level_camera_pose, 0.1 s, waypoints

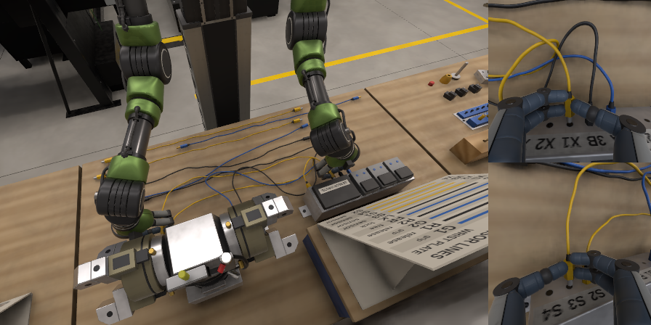R -240 653 204, 31 94 17, 86 -35 37, 4, tips 0 -11 128, 12 9 131, -12 11 131. L 277 656 387, 2 100 7, 97 -4 23, 4, tips 0 10 127, 12 -10 131, -12 -12 132. Base. Camera 691, -1 84 55, 100 1 0
R440663301531594517586465537004t500500500i500500500m500500500 L569664347502600507597496523004t500500500i500500500m500500500 B500500500

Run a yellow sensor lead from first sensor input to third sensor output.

R440663301531594516586465536000t500510495i500489493m500484486 L569664346502600507597497524000t500489493i500512492m500513491
